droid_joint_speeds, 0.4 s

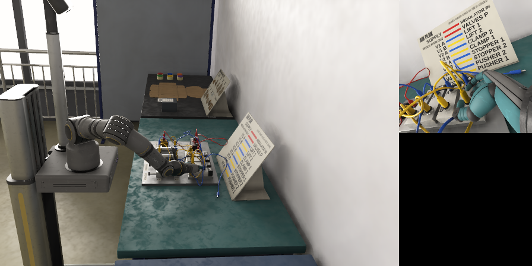R joints 51 68 46 114 -60 -27 66, 534 114 73, 17 92 -36, 96 -23 -13, 15, tips 15 20 91, 14 57 91, 6 37 62. Torso joints 593. Base. Camera 401 -1285 832, 10 92 -39, 99 -8 6

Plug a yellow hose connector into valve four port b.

[0.00, 0.00, 0.00, 0.00, 0.00, 0.00, 0.00, 1.00, 0.001, 0.016, -0.006, 0.001, -0.012, -0.005, 0.000, 0.000, -0.011, 0.000, 0.000, 0.000, 0.000]
